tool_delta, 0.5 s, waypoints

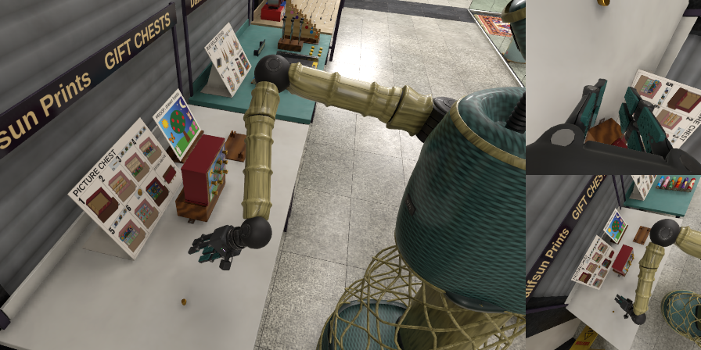R -143 893 654, -70 67 22, -66 -74 15, 33. Base. Camera 987, 3 66 75, 100 -5 0

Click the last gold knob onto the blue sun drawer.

R603484515569504499497 B500500500
